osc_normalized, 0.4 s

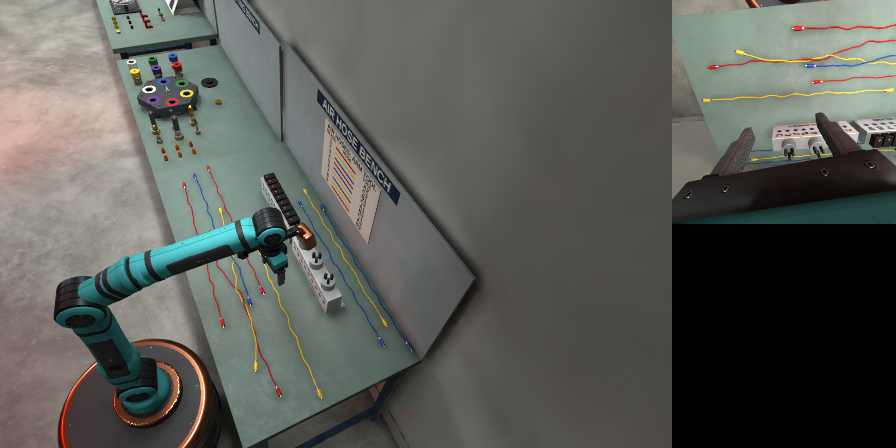R 568 -191 334, 2 0 -100, 6 100 0, 85. Base. Camera 204 -811 1450, 45 45 -77, 78 -62 9

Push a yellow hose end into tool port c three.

[-0.041, -0.314, -0.187, -0.044, -0.170, -0.403, -0.24, 0.000, 0.000, 0.000]
